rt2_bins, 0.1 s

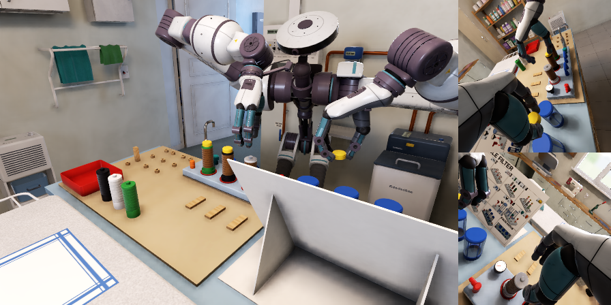R 711 -51 208, 0 0 -100, 100 0 0, 56, tips 21 20 153, 30 96 155, 6 97 154. L 761 194 214, 0 0 -100, -21 98 0, 21, tips 22 -38 153, 30 -79 155, 6 -80 154. Base. Camera 1444 193 479, -85 -36 -38, -38 92 -2

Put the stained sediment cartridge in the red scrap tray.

0 128 129 120 128 128 128 135 128 128 128 128 128 128 128 128 128 128 128 128 128 128 128 241 128 128 128 128 128 128 128 128 128 128 128 128
